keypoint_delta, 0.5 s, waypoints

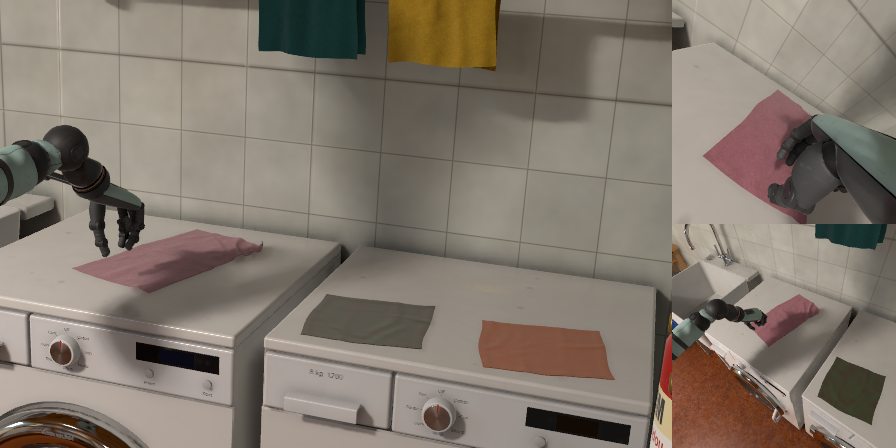R -372 556 1733, 3 100 5, 54 -6 84, 33, tips 15 23 124, 23 71 125, 5 71 125, -11 40 67, -27 38 60. Base. Camera 621, 1 28 96, 100 -5 0

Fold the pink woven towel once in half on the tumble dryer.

R505540509500500501496502493t500501500i500500500r500500500l500500500 B500500500
